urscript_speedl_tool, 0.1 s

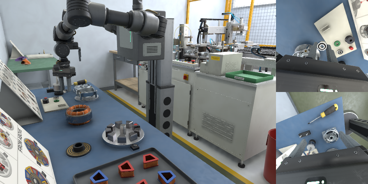R -468 190 1376, 0 100 0, 91 0 42, 110. L -396 300 1034, -1 100 -1, -97 0 26, 31. Base. Camera 390, 0 30 96, 100 1 0

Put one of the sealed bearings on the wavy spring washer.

speedl(in_tool([0.000, 0.000, 0.000, 0.00, 0.00, 0.00]), a=5) # right
rq_move(0) # right
speedl(in_tool([-0.190, -0.090, -0.016, 0.00, 0.00, 0.00]), a=5) # left
rq_move(254) # left
set_base([0.000, 0.000, 0.00])
